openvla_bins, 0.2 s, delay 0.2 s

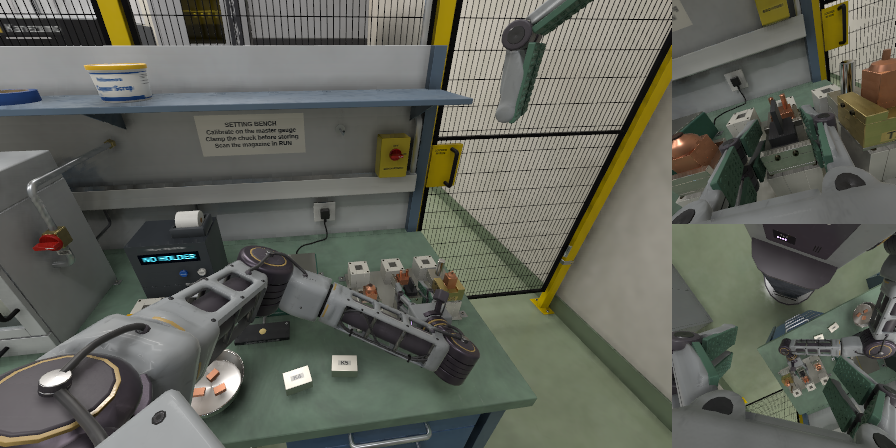R 178 -59 179, 0 86 52, -79 -32 52, 112. L 201 186 775, -12 -31 94, 99 -7 10, 52. Camera 653, 0 -85 -52

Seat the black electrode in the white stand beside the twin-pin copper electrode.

128 128 128 128 128 128 255 127 129 128 128 128 128 159
